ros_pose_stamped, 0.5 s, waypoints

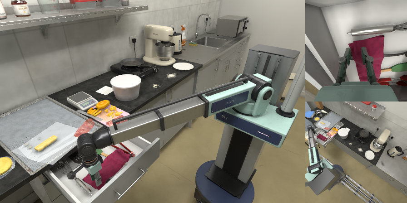R 824 -354 53, 0 1 -100, 1 -100 -1, 30. Base. Camera 1038 218 834, -61 -58 -53, -69 73 0
pose: {position: {x: 0.8238, y: -0.3541, z: 0.0534}, orientation: {x: -1.000, y: -0.005, z: 0.001, w: 0.007}}
gripper: {position: 0.0297}
base: {forward: 0.0000, left: 0.0000, turn_left: 0.000}

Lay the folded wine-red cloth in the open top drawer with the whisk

pose: {position: {x: 0.8355, y: -0.3512, z: 0.0456}, orientation: {x: -0.999, y: -0.041, z: 0.001, w: -0.001}}
gripper: {position: 0.0288}
base: {forward: -0.0002, left: 0.0000, turn_left: 0.000}
